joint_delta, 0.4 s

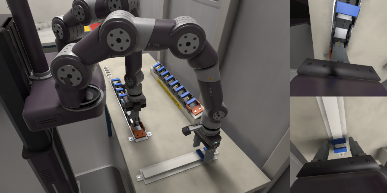R joints 20 55 26 77 0 23 -20, 464 -337 42, 0 0 -100, 1 100 0, 64. L joints -51 58 6 116 0 1 -40, 271 -67 49, 0 0 -100, 100 -1 0, 3. Torso joints 856. Base. Camera 69 -694 658, 30 75 -59, 93 -36 2

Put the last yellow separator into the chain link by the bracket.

R501512501492500494499500 L500511502491499496500497 B500500500
